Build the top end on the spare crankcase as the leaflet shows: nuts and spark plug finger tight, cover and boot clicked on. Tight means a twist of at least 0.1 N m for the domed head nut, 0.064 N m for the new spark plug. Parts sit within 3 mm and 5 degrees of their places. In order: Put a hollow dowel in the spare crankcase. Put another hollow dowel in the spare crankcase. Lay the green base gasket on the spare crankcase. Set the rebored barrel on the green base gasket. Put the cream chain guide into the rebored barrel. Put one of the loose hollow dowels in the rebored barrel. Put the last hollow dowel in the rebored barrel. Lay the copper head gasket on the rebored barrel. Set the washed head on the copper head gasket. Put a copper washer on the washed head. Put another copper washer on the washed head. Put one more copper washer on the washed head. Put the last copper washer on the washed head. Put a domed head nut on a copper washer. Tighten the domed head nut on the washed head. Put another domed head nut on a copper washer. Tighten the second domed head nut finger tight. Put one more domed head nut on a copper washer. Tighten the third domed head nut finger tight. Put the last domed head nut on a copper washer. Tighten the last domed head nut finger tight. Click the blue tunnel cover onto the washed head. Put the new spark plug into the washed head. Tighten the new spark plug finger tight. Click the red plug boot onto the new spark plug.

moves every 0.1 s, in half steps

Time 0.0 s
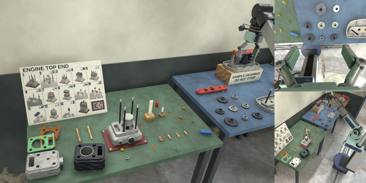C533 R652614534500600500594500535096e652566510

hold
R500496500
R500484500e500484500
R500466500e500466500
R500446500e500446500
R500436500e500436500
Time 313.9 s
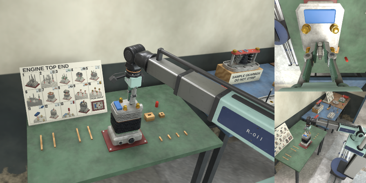C533 R504653476500600500472500596015e520597458

R499504502500648500500
R499504502500648500500
R499504502500648500500
R499504502500646500500
R499504502500646500500
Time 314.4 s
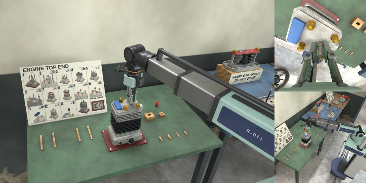C533 R504653476500600500568500573015e520597458

R498504504500646500500
R498504504500648500500
R498504504500648500500
R498504504500648500500
R498504504500648500500
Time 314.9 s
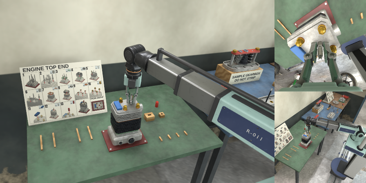C533 R503653476500600500597500477015e520597458

R498504504501648498500
R498504504501648498500
R498504504500648500500
R498504504502646501500
R498504504500646500500
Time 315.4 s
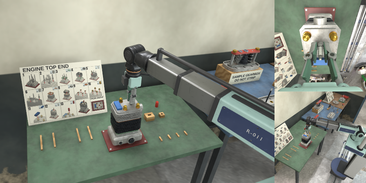C533 R503653476500600500529500404015e520597458

R498504504500646500500
R498504504500648500500
R498504504501640498500
R499504502501602498500
hold
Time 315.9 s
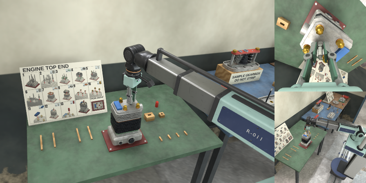C533 R503653476500600500442500418015e520597458

R499504502500522500500
hold
hold
hold
R499504502500500500514
R499504502500500500507
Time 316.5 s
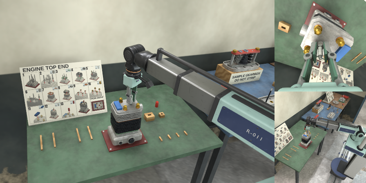C533 R503653476500600500438500422015e520597458

hold
hold
R500498500502474501500
R500498500502428501500
R500500500500384500500
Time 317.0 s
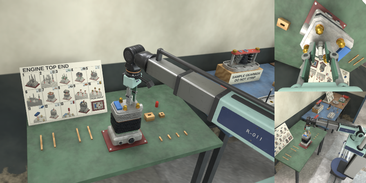C533 R503654477500600500449500414022e520598458

R500500500500360500500
R500500500500352500500
R500500500500348500500
R501500498500348500500
R500500500500348500500
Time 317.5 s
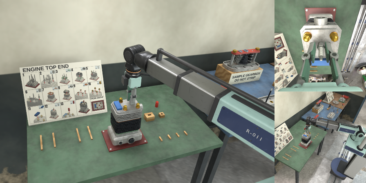C533 R503654477500600500548500412022e520598458

R500500500500348500500
R500500500500348500500
R500500500500348500500
R501500498500348500500
R502498501500346500500
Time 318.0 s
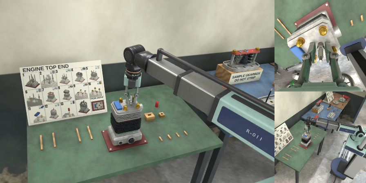C533 R503654477500600500600500502022e520598458

R502498501500346500500
R502500501500348500500
R500500500500348500500
R500500500500348500500
R500500500500348500500
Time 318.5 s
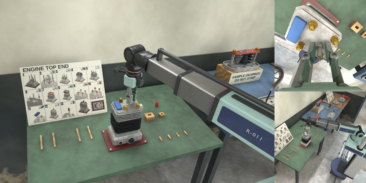C533 R503653477500600500554500584022e520598458

R500500500500348500500
R500500500500348500500
R499500502500346500500
R499500502500346500500
R499500502502348501500
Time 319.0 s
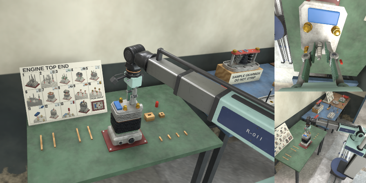C533 R503653477500600500450500587022e520598458

R500500500502348501500
R500500500500374500486
R500500500500420500500
hold
hold
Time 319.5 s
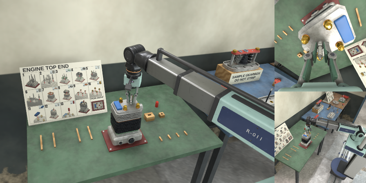C533 R503653477500600500401500516015e520598458

hold
hold
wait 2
R498500499500548500500
R500500500500596500500
R500500500500634500500
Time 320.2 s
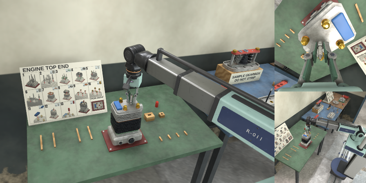C533 R504653477500600500406500535015e520598458

R498500499500648500500
R498500499500652500500
R497500501502654501500
R497500501500654500500
R497500501500654500500
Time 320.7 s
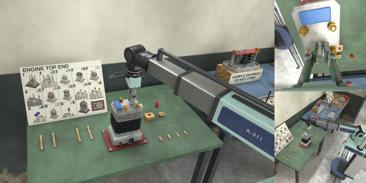C533 R504653476500600500486500599015e520598458

R497500503500654500500
R497500503502654501500
R497500503502654501500
R497500503502654501500
R496500505500654500500
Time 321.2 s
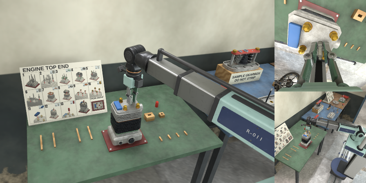C533 R504653476500600500581500558015e520598458

R496500505500654500500
R498500505500654500500
R498500505503654499500
R498500505503654499500
R499500506503654499500
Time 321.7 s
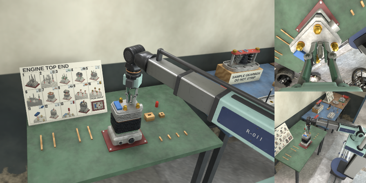C533 R503653476500600499594500465015e520598458

R499500506502654501500
R500500504500654500500
R500500504500654500500
R500500504501654498500
R503500503501654498500
